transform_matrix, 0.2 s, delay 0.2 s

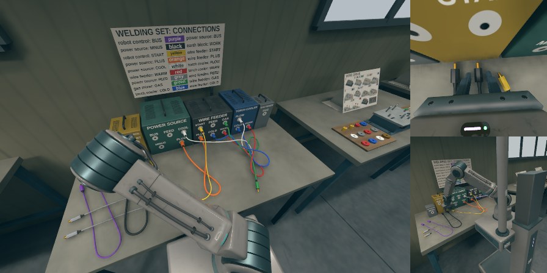R 596 323 30, 50 4 -87, 7 -100 -1, 35. Base. Camera 3 127 681, 71 -21 -67, -29 -96 0
matrix: 0.864 0.066 0.500 0.596 0.054 -0.998 0.037 0.323 0.501 -0.005 -0.865 0.030; gripper: 0.035
base: 0.000 0.000 0.000

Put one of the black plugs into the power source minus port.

matrix: 0.864 0.066 0.500 0.597 0.055 -0.998 0.038 0.323 0.501 -0.006 -0.865 0.016
